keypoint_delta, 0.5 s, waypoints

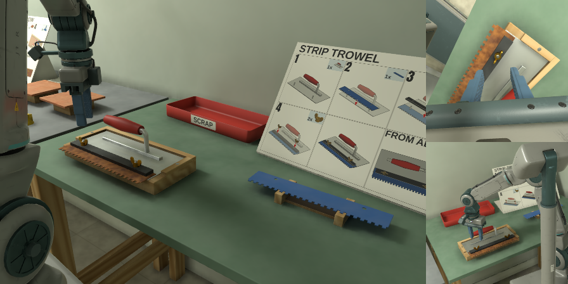R -292 282 784, 0 100 0, -5 0 100, 42. Base. Camera 396, 1 40 92, 100 -1 0

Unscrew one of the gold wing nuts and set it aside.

R491518503459499512538499488
